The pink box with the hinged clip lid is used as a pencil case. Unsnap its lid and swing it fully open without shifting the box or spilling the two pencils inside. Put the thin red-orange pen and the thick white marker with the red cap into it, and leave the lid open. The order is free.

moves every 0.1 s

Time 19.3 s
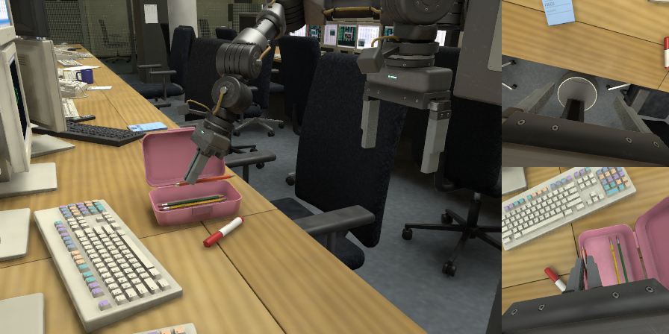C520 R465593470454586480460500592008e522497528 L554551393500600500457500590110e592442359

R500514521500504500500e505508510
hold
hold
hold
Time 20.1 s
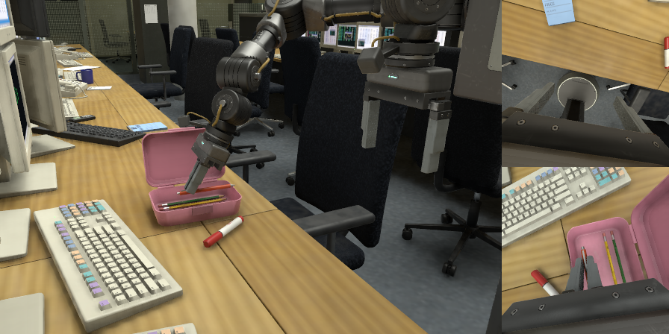C520 R464600473453586481462500593008e523502528 L554551393500600500457500590110e592442359

R492529494
R493528495
R494525497
R496518499
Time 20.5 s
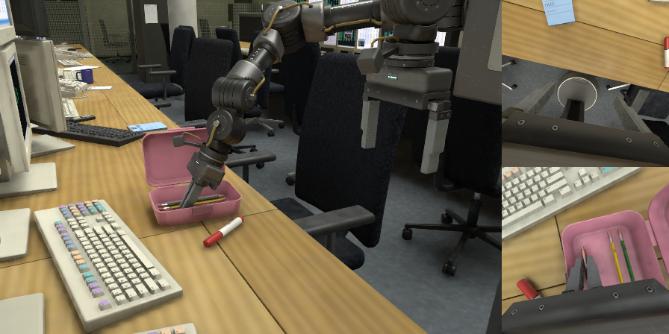C520 R461612470453587482463500593008e521510522 L554551393500600500457500590110e592442359

R499513500500500500507
hold
R500502500
hold
hold
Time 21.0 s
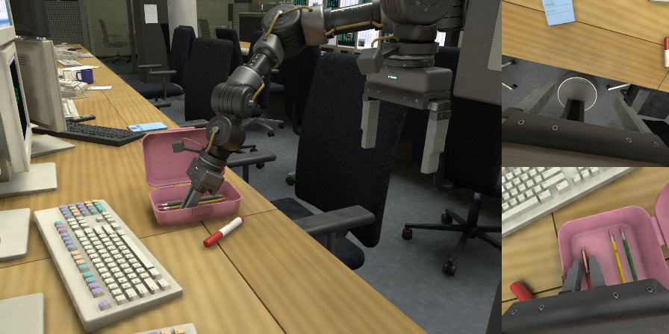C520 R460614470453586481463500593015e521512521 L554551393500600500457500590110e592442359

hold
R504488501
R508475502500500500529
R511462502501498499500
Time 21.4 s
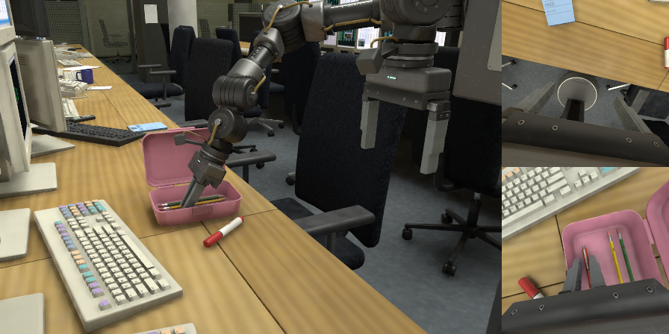C520 R462610471453586481463500593015e522509524 L554551393500600500457500590110e592442359

R514459498503495496500e501469511
R520466487507488491500
R526477477511481487500e492478481
R530487472513476484500e490485468
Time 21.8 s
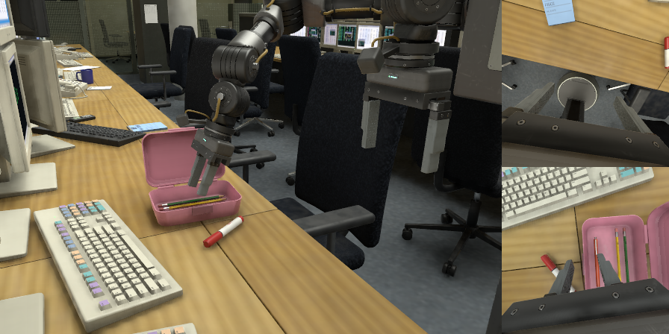C520 R469597467465592483449496586044e521499523 L554551393500600500457500590110e592442359

R530492472513475483500
R530497472513475483500
R530502473513476484500
R525509478511480487500
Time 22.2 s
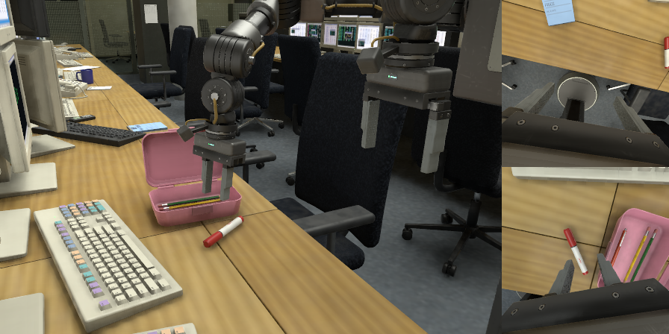C520 R482595455493600494420498560044e517495506 L554551393500600500457500590110e592442359

R518514485509485490500
R510512492505492494500
hold
hold
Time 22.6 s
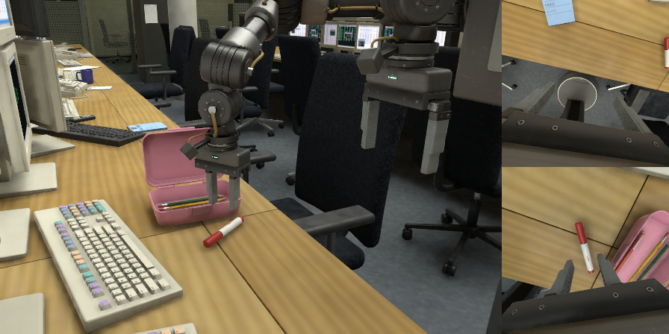C520 R486599452500600500415500552044e516496495 L554551393500600500457500590110e592442359

hold
hold
R501515500500499500500
R502530501
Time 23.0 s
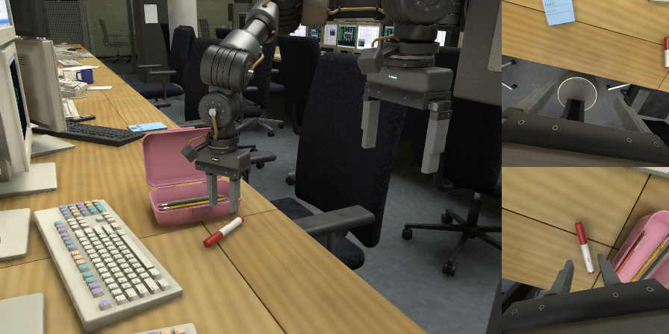C520 R486603452500600500414500551044e516497495 L554551393500600500457500590110e592442359

R502538502
R500535501
R500527500500499500500
R501518500
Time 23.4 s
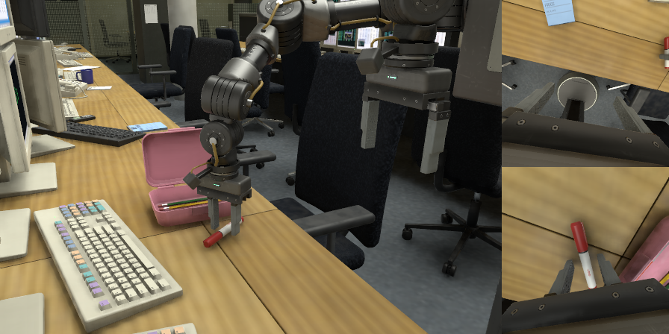C520 R486615453501600500414501550044e517507492 L554551393500600500457500590110e592442359

R501508500
hold
hold
R500500500500500500467
hold
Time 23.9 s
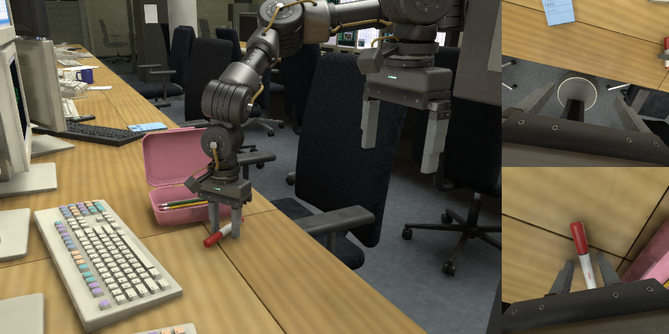C520 R486617453500600500414500550044e517509491 L554551393500600500457500590110e592442359

hold
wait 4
R500499500500500500494
hold
hold
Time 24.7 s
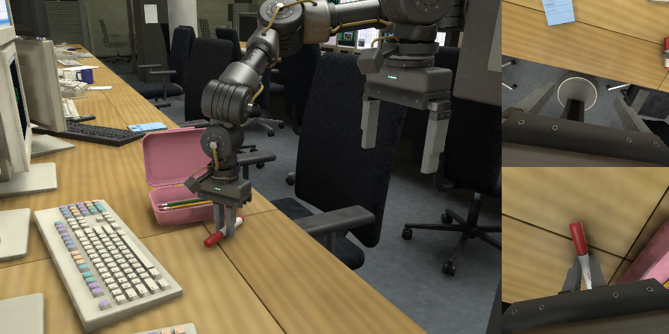C520 R486617453500600500414501550016e517509491 L554551393500600500457500590110e592442359

hold
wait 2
R500485500
R499469501500501500500
R495455506500505500500
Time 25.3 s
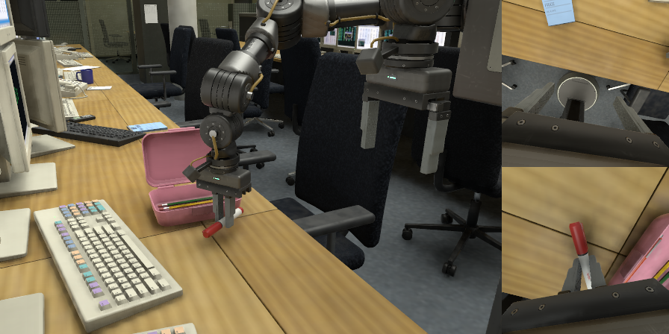C520 R486609453500600500414500551016e516505493 L554551393500600500457500590110e592442359

R491453514500511500500
R480457529500521500500
R470466542500530500500
R464478550500534499500e502491520
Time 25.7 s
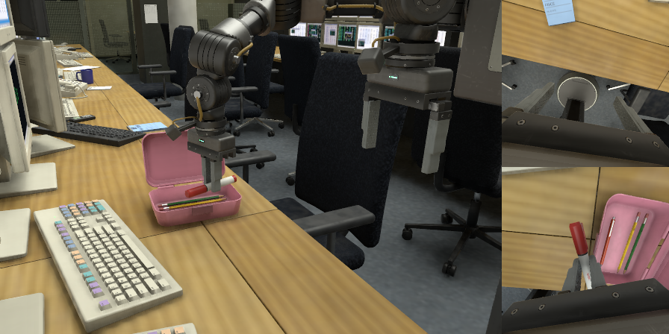C520 R477593466500600499435501576016e516495503 L554551393500600500457500590110e592442359

R464489551500533500500
R472502540501526500500
R482513527501517500500
R491513512501508500500
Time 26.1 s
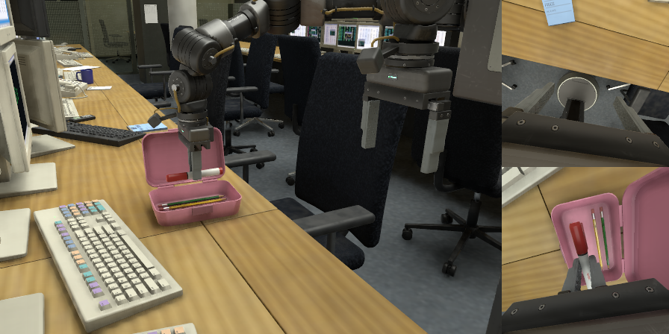C520 R467595480501600500462501592016e517497506 L554551393500600500457500590110e592442359

hold
hold
R501500500500500501500
hold
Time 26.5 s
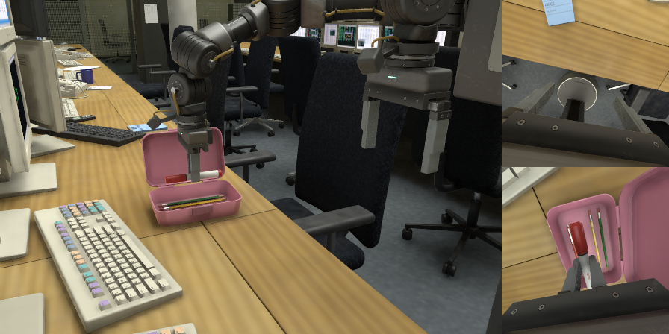C520 R466595480500600500463500593016e517499505 L554551393500600500457500590110e592442359

R500500500
hold
R500506499
R500517500
R501527500
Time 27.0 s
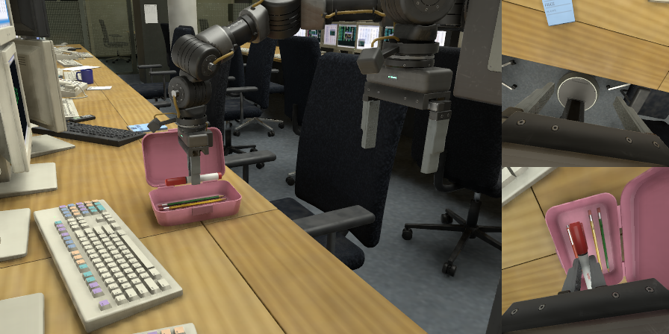C520 R466598480500600500463500593016e517501505 L554551393500600500457500590110e592442359

R500531500
R500531499
R500529500
R500524500
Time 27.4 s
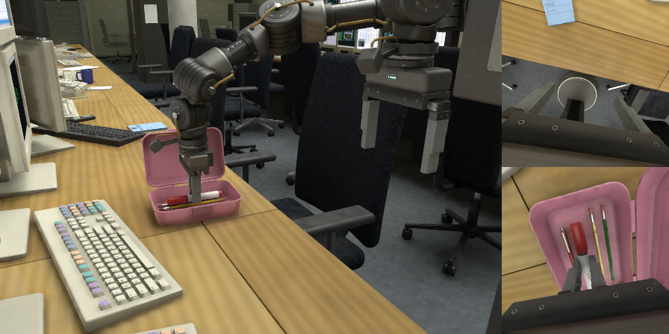C520 R466610480500600500463500593016e517510501 L554551393500600500457500590110e592442359

R500517500
R500509500500500500515
R500504500500500500507
hold
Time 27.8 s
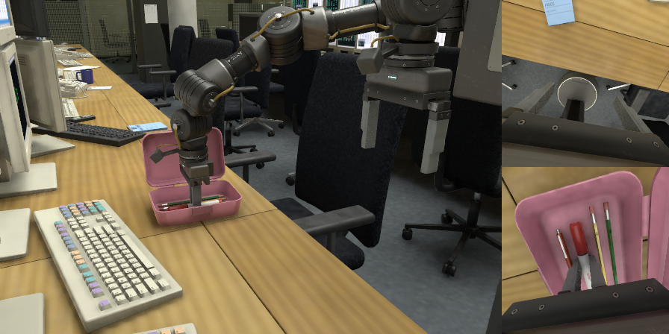C520 R466615480500600500463500593016e518514498 L554551393500600500457500590110e592442359

hold
hold
hold
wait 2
R501486500
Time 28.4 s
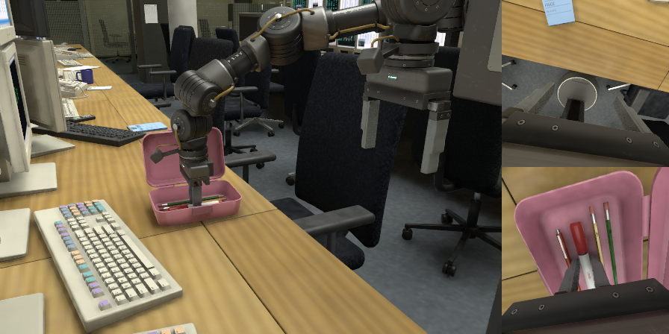C520 R466615480500600500463500593023e518514498 L554551393500600500457500590110e592442359

R501471500500500500538
R500457499
R504452499
R511445497
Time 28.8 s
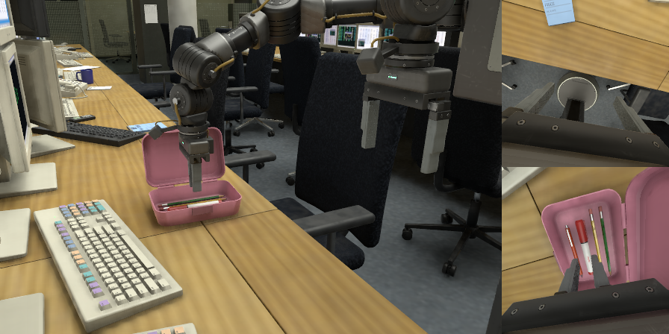C520 R467599480499600500463500593024e517503505 L554551393500600500457500590110e592442359

R519441495
R525440494e507457528
R528444493e508462523
R525454494e508470518
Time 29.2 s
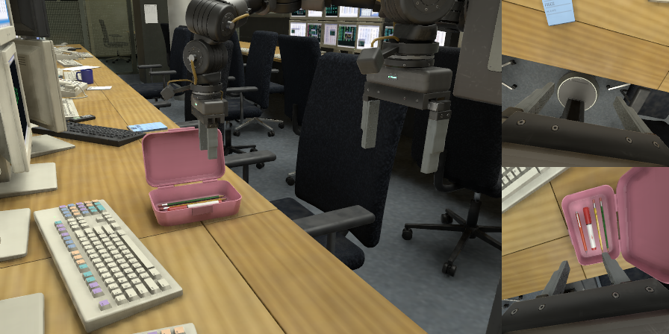C520 R477576478499600500463500593061e519487516 L554551393500600500457500590110e592442359

R519466495
R511482497
hold
hold
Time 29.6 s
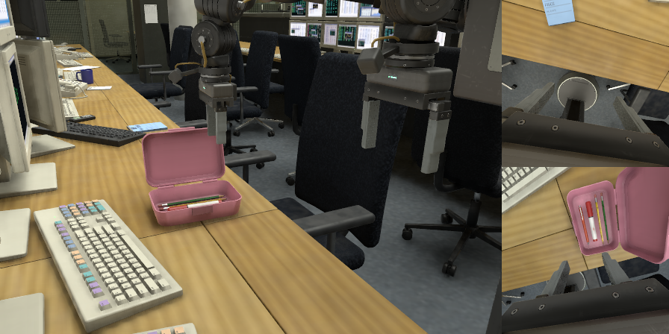C520 R481569477500600500463500593061e521481519 L554551393500600500457500590110e592442359

hold
hold
hold
hold
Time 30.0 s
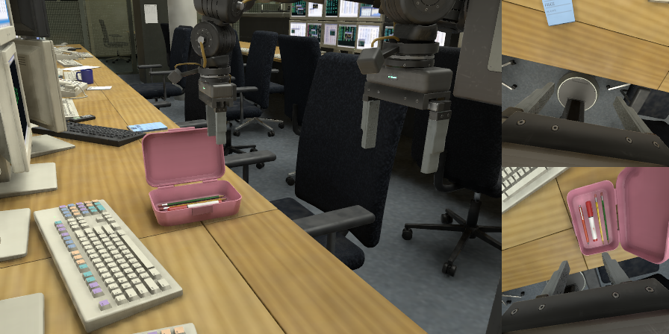C520 R481569477500600500463500593061e521481519 L554551393500600500457500590110e592442359

hold
hold
hold
hold
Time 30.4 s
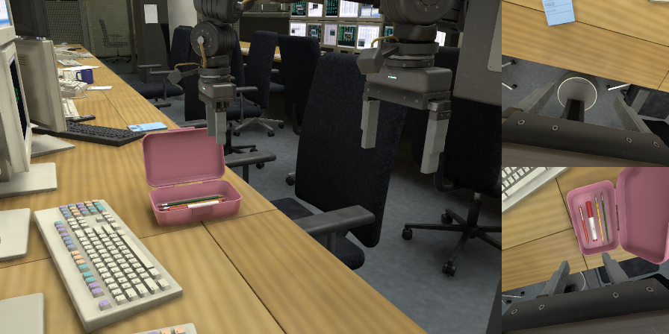C520 R481569477500600500463500593061e521481519 L554551393500600500457500590110e592442359

done
